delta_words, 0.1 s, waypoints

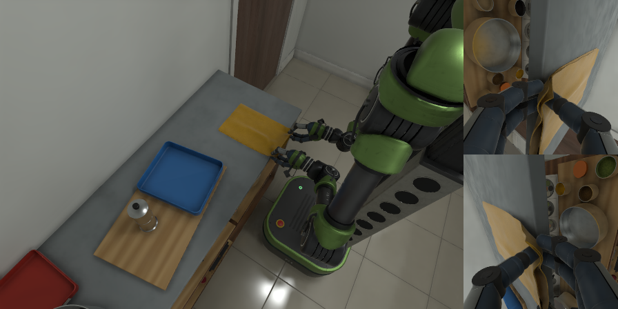R 310 967 707, -72 61 32, 52 79 -34, 0, tips 0 -7 146, 12 4 148, -12 5 147. L 225 967 590, -59 61 53, -51 -79 34, 0, tips 0 9 146, 12 -5 147, -12 -5 147. Base. Camera 978, 3 85 52, 100 -4 0

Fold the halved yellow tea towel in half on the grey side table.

R left 8 up 20 away 6 tipnear 3 tipright 6 open 1t500528482i500476486m500478488 L left 10 up 19 away 4 tipnear 3 tipright 6t500470482i500522488m500522488 B500500500
